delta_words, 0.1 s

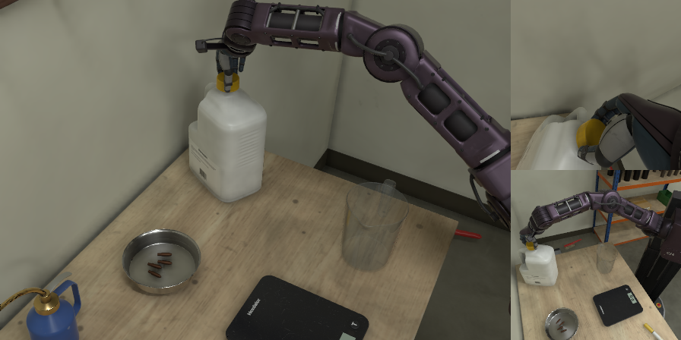R -23 669 1078, 0 100 0, -22 0 98, 39, tips 14 13 104, 18 64 105, 3 66 105, -11 59 102, -23 61 92. Camera 934, 4 64 76, 100 -6 0

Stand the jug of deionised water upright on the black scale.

R up 1 ccw 2 close 15t509534489i499484496m500489498r501496499l500500500
